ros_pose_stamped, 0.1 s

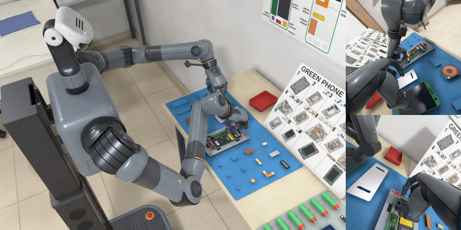R 591 -37 26, 0 1 -100, 99 -14 0, 2, tips 17 33 107, 25 60 109, 6 44 75, -13 40 67. L 583 125 86, 0 0 -100, -11 99 0, 22, tips 17 -19 108, 26 -73 110, 6 -44 75, -13 -40 67. Base. Camera 71 -787 981, 23 69 -69, 91 -41 -11
right_pose: {position: {x: 0.5911, y: -0.0373, z: 0.0259}, orientation: {x: -0.754, y: -0.657, z: -0.004, w: 0.001}}
right_gripper: {position: 0.0023}
right_thumb: {thumb_x: 0.0169, thumb_y: 0.0330, thumb_z: 0.1074}
right_index: {index_x: 0.0251, index_y: 0.0601, index_z: 0.1093}
right_middle: {middle_x: 0.0056, middle_y: 0.0436, middle_z: 0.0748}
right_ring: {ring_x: -0.0131, ring_y: 0.0405, ring_z: 0.0666}
left_pose: {position: {x: 0.5833, y: 0.1246, z: 0.0859}, orientation: {x: -0.056, y: 0.998, z: 0.001, w: 0.000}}
left_gripper: {position: 0.0223}
left_thumb: {thumb_x: 0.0169, thumb_y: -0.0195, thumb_z: 0.1078}
left_index: {index_x: 0.0263, index_y: -0.0729, index_z: 0.1095}
left_middle: {middle_x: 0.0056, middle_y: -0.0436, middle_z: 0.0747}
left_ring: {ring_x: -0.0131, ring_y: -0.0405, ring_z: 0.0669}
base: {forward: 0.0000, left: 0.0000, turn_left: 0.000}

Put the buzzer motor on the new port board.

right_pose: {position: {x: 0.5911, y: -0.0373, z: 0.0338}, orientation: {x: -0.754, y: -0.657, z: -0.004, w: 0.001}}
right_gripper: {position: 0.0029}
right_thumb: {thumb_x: 0.0169, thumb_y: 0.0330, thumb_z: 0.1077}
right_index: {index_x: 0.0248, index_y: 0.0598, index_z: 0.1094}
right_middle: {middle_x: 0.0056, middle_y: 0.0437, middle_z: 0.0744}
right_ring: {ring_x: -0.0132, ring_y: 0.0404, ring_z: 0.0659}
left_pose: {position: {x: 0.5830, y: 0.1245, z: 0.0863}, orientation: {x: -0.056, y: 0.998, z: 0.001, w: 0.000}}
left_gripper: {position: 0.0225}
left_thumb: {thumb_x: 0.0169, thumb_y: -0.0188, thumb_z: 0.1079}
left_index: {index_x: 0.0261, index_y: -0.0725, index_z: 0.1095}
left_middle: {middle_x: 0.0056, middle_y: -0.0435, middle_z: 0.0743}
left_ring: {ring_x: -0.0131, ring_y: -0.0404, ring_z: 0.0670}
